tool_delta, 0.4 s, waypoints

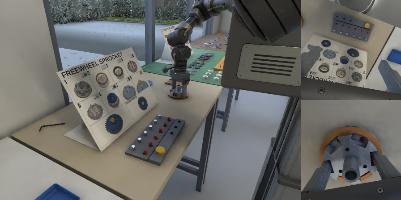R 151 455 992, 0 100 0, -51 0 86, 74. L 47 14 631, 0 100 0, -39 0 -92, 110. Base. Camera 1358, 0 45 89, 100 0 0

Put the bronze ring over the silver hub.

R500500497500500500495 L500500500
